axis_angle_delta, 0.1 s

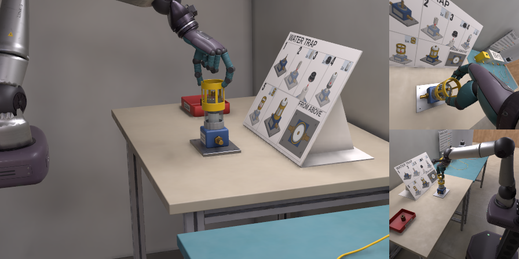R 582 3 177, 0 0 -100, 80 -60 0, 50, tips 14 14 124, 24 79 125, 6 80 125, -10 43 56, -22 42 51. Base. Camera 137 -1566 494, 23 94 -26, 97 -25 -3

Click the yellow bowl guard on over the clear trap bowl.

position: 0.1 0.0 -1.4; rotation: -0.15 -0.15 -0.98 0.1; gripper: 3.5; thumb: 0.5 3.9 -1.2; index: -0.3 -2.2 -0.4; middle: 0.0 -2.0 -0.5; ring: 0.0 0.0 0.0; little: 0.0 0.0 0.0
base: 0.0 0.0 0.0
